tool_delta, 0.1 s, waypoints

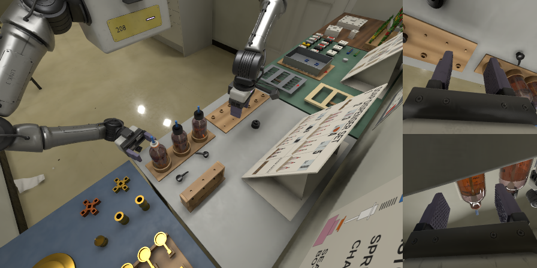R -217 539 371, 85 0 -53, 53 0 85, 74. L 124 468 491, -1 100 0, -55 0 -84, 52. Base. Camera 608, -3 78 63, 100 3 0

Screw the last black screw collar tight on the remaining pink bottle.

R500501500499499500500 L536448546500500480500 B500500500
